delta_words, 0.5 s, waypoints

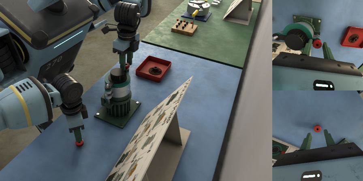R -190 641 517, 0 100 0, -37 0 93, 42. L -25 506 760, -1 100 1, 54 0 84, 36. Base. Camera 707, 2 65 76, 100 -3 0

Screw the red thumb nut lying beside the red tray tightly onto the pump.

R right 0 L up 1 away 1 tipaway 1 ccw 64 B500500500
